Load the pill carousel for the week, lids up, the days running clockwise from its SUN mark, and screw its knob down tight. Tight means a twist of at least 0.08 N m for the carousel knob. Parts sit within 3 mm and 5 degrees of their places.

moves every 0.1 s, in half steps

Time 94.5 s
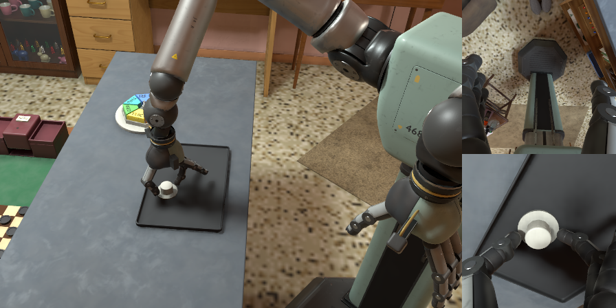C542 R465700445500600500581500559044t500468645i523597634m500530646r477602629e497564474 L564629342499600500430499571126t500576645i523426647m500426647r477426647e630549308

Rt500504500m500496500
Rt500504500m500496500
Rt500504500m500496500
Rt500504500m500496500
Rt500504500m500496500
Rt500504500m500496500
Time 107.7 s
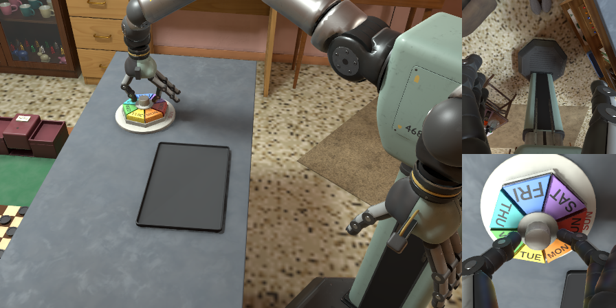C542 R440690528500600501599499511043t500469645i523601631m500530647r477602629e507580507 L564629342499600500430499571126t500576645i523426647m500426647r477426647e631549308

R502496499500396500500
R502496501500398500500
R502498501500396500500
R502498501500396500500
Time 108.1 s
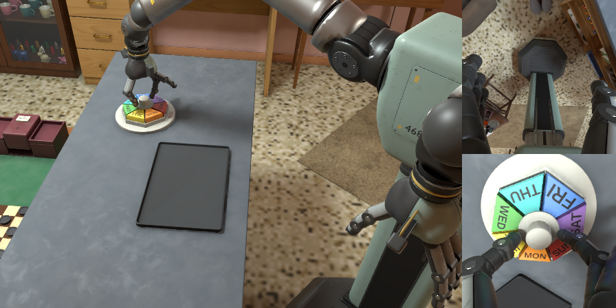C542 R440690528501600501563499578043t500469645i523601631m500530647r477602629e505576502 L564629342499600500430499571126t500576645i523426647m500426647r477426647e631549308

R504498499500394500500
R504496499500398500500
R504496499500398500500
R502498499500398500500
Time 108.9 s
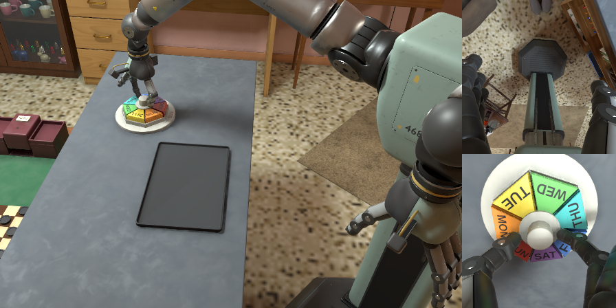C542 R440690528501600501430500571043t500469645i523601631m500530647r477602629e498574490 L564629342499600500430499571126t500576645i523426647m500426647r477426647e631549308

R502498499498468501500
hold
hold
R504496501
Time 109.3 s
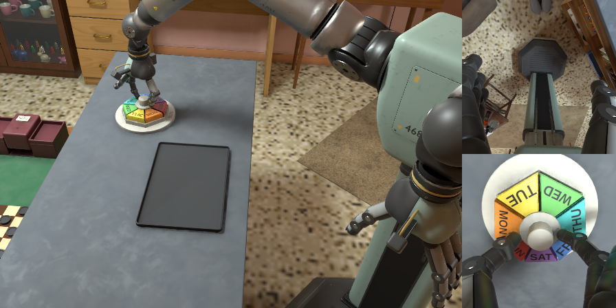C542 R440690528500600500423500564043t500469645i523601631m500530647r477602629e498574489 L564629342499600500430499571126t500576645i523426647m500426647r477426647e631549308

Rt500501500i500502498m500498500
R502496501t500505500m500494500
R501496502
R501496502t500505500m500494500
R504496501500502500500t500505500m500494500
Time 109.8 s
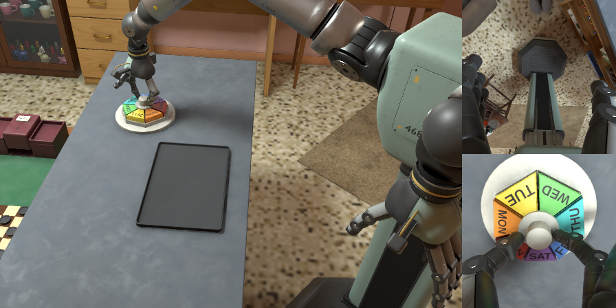C542 R439690528500600500424500565034t500473645i523600631m500524647r477602629e498574490 L564629342499600500430499571126t500576645i523426647m500426647r477426647e631549308

R504496499500504500500t500505500m500494500
R504498499502504501500t500505500m500494500
R502498499500506500500t500502499i500502498m500494498
R502500501500514500500t500510497i500499500m500483493r500497503
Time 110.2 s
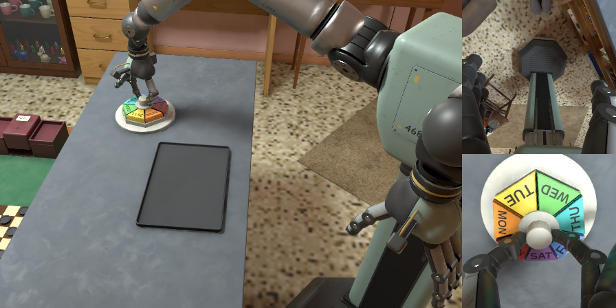C542 R440690528500600501426500567028t500476645i523600631m500521648r477602629e498574490 L564629342499600500430499571126t500576645i523426647m500426647r477426647e631549308

R502502501500542500500t500517494i500497503m500472487r500495504
R504502501500572500500t500519493i500494504m500470486r500494505
R504502499500588500500t500520492i500494504r500494505
R504502499500590500500i500494504r500494505
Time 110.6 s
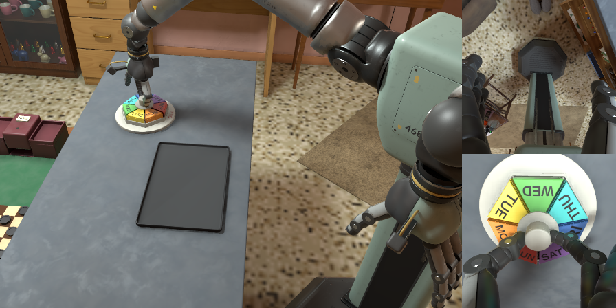C542 R439691528500600501464499593024t500477644i523593637m500518646r477597634e500574493 L564629342499600500430499571126t500576645i523426647m500426647r477426647e631549308

R504502499499590502500i500493504r500493505
R502502501499590502500i500493504r500493504
R502502501500590500500i500493504r500493504
R502502501498588499500i500493504r500493504
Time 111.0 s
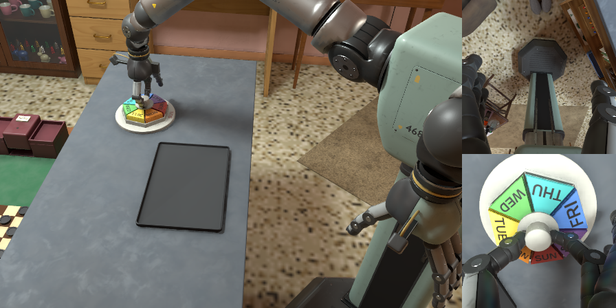C542 R440691528500600501530499595023t500477644i523586641m500518646r477588639e502575498 L564629342499600500430499571126t500576645i523426647m500426647r477426647e630549308

R502504501498590499500i500493504r500493504
R502504501499590502500i500494503r500493504
R502502501499590502500r500493503
R502502501500588500500
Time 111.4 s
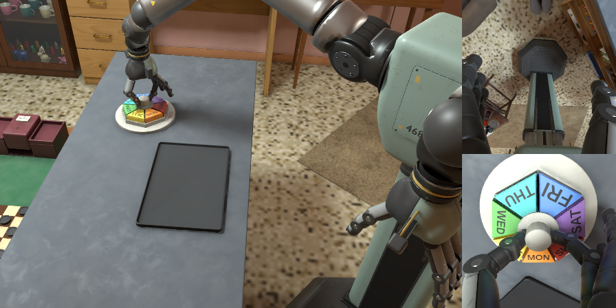C542 R440691528500600501583500555023t500477644i523579645m500519646r477581644e505577503 L564629342499600500430499571126t500576645i523426647m500426647r477426647e630549308

R501502502500590500500
R501502502499590502500
R501502502499590502500
R501502502499590502500
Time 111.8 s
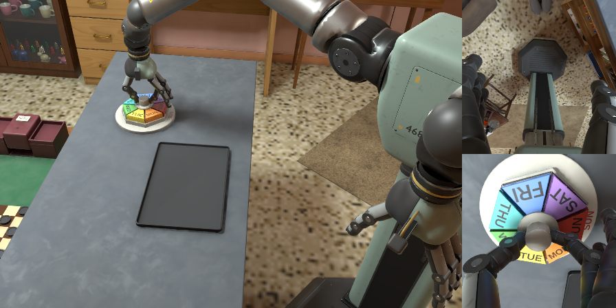C542 R440691527501600500600499491023t500478644i523578645m500519646r477578645e506581507 L564629342499600500430499571126t500576645i523426647m500426647r477426647e630549308

R501502504499590502500
R501502504500590500500
R501502504502590501500
R503504505502590501500
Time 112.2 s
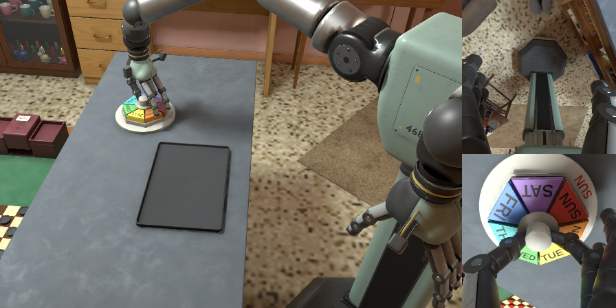C542 R440691527501600500572499431023t500478644i523578645m500519646r477578645e507586510 L564629342499600500430499571126t500576645i523426647m500426647r477426647e630549308

R503502505501590502500
R503502505501590502500
R502504507502590501500
R502502507502590501500
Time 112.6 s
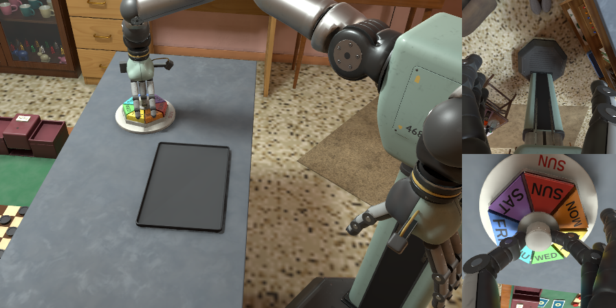C542 R439691527500600500513500401023t500478644i523578645m500519646r477578645e508591512 L564629342499600500430499571126t500576645i523426647m500426647r477426647e630549308

R505502506502590501500
R505504506502590501500
R504502507502590501500
R505502506502590501500
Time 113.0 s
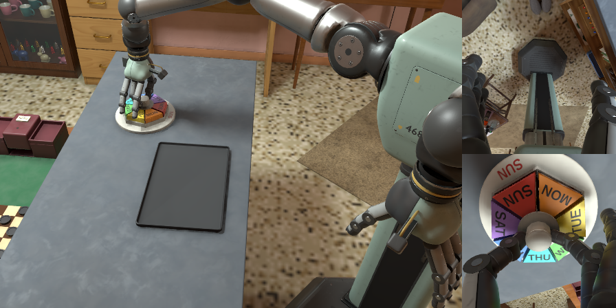C542 R439691527500600500448500415023t500478644i523578645m500519646r477578645e509595514 L564629342499600500430499571126t500576645i523426647m500426647r477426647e630549308

R505504506502590501500
R507502506502590501500
R507502506500588500500
R507504506500590500500
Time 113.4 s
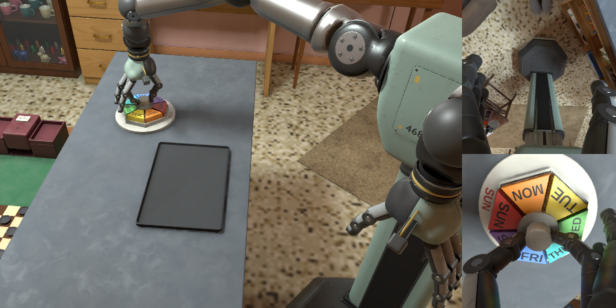C542 R439691527500600500406500466023t500478644i523578645m500519646r477578645e509597515 L564629342499600500430499571126t500576645i523426647m500426647r477426647e630549308

R507504506502590499500
R507502506502590499500
R507502506500590500500
R507504506500590500500
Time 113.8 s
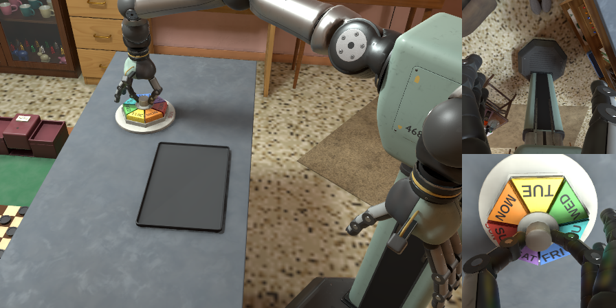C542 R439691527500600500405500532023t500478644i523578645m500519646r477578645e509599515 L564629342499600500430499571126t500576645i523426647m500426647r477426647e630549308

R507504506500592500500
R505502504500590500500
R505502504501590498500
R505502504501592498500
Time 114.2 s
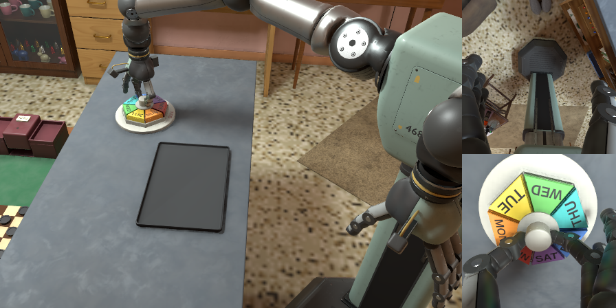C542 R439691527500600500446500584023t500478644i523578645m500519646r477578645e509600515 L564629342499600500430499571126t500576645i523426647m500426647r477426647e630549308

R505504504500580500500
R505502504500546500500
hold
hold
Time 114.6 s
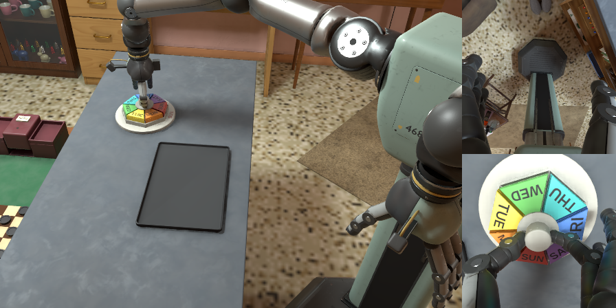C542 R439691527500600500481500598023t500478644i523578645m500518645r477578645e509601515 L564629342499600500430499571126t500576645i523426647m500426647r477426647e630549308

R504498499500500500500m500473488
hold
hold
R504498501
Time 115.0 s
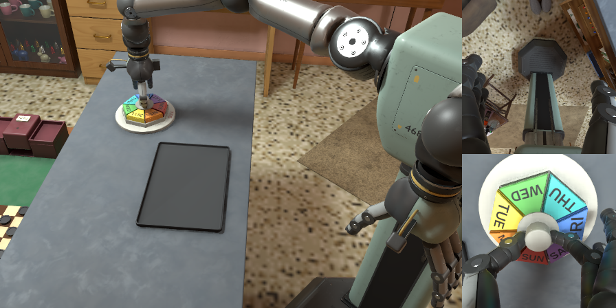C542 R439691527501600500482500598023t500478644i523578645m500519646r477578645e509600515 L564629342499600500430499571126t500576645i523426647m500426647r477426647e631549308

hold
R504500501t500510497m500485496
R505500504500498500500t500501500m500499500
R507500504500496500500t500499500m500501500
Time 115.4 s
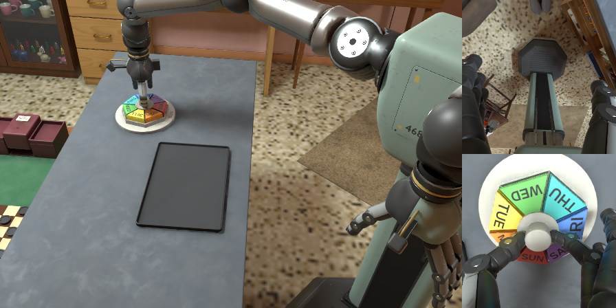C542 R439691527501600501481500598025t500476644i523578645m500519646r477578645e509601515 L564629342499600500430499571126t500576645i523426647m500426647r477426647e631549308

R505496504500494500500
R505492504500494500500t500500499m500501500
R506488502499494502500t500500499i500502499m500501500r500502499
R506488502499470502500t500496500i500503499m500505500r500503499
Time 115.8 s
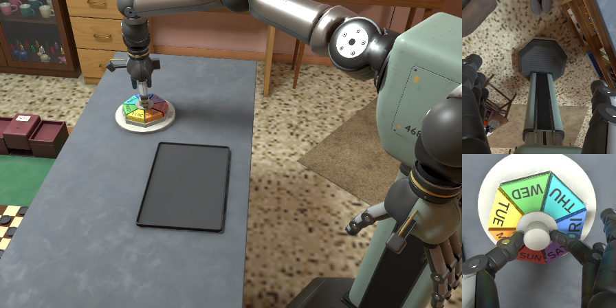C542 R439691528500600500477500597029t500473645i523578645m500520646r477578645e510600515 L563629342500600500430499571126t500576645i523426647m500426647r477426647e631549308

R506492502500430500500t500494500i500513493m500508500r500512494
R504496499500404500500t500493500i500515491m500508500r500514492
R503500497500398500500t500495500i500513491r500514492
R502498499502396501500t500499500i500512491r500512492
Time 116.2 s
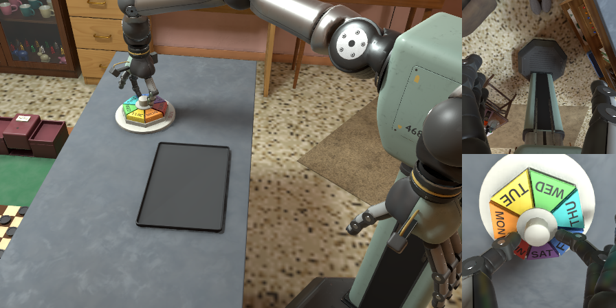C542 R439690528500600500424500565043t500467645i523592637m500528646r477591638e510598515 L564629342499600500430499571126t500576645i523426647m500426647r477426647e631549308

R504498499500394500500i500509493r500510493
R506496500500394500500i500507495r500507494
R504496499500396500500
R504498499502396501500
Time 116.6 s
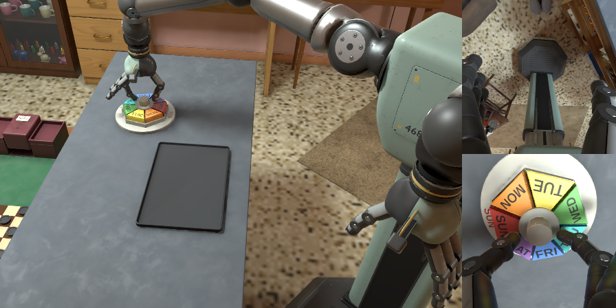C542 R439690528500600500400500492044t500468645i523602630m500529646r477600631e509596515 L564629342499600500430499571126t500576645i523426647m500426647r477426647e631549308

R504500499502396501500
R504498499500394500500
R504496499501394498500r500503498
R504496499500396500500i500500499
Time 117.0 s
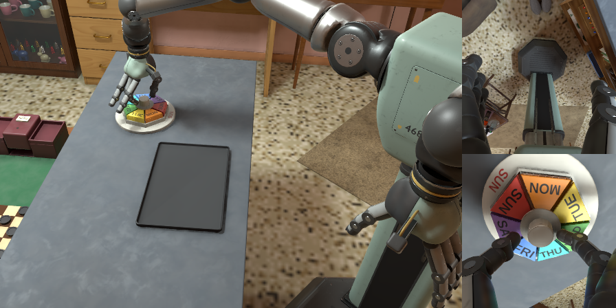C542 R439690528500600501435501424044t500468645i523602630m500529646r477599632e509594514 L564629342499600500430499571126t500576645i523426647m500426647r477426647e631549308

R504498499500394500500r500504496e497492495
R504498499502396501500i500501499r500502498
R502498499500394500500
R504496501500396500500
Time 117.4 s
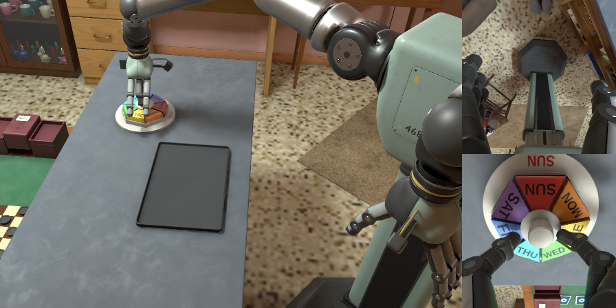C542 R439690528500600500510500400044t500468645i523603629m500529646r477602629e509590513 L564629342499600500430499571126t500576645i523426647m500426647r477426647e631549308

R504498499500398500500
R504498499502396501500
R504498499502396501500
R504496499500396500500
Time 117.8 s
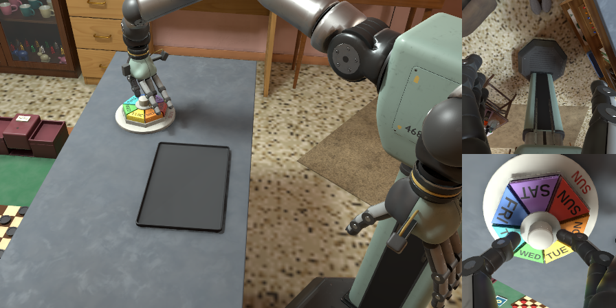C542 R439690528500600501577500436044t500468645i523603629m500529646r477602629e508584510 L564629342499600500430499571126t500576645i523426647m500426647r477426647e631549308

R504496499500394500500
R502498499500398500500
R502498501500398500500
R502498501500398500500
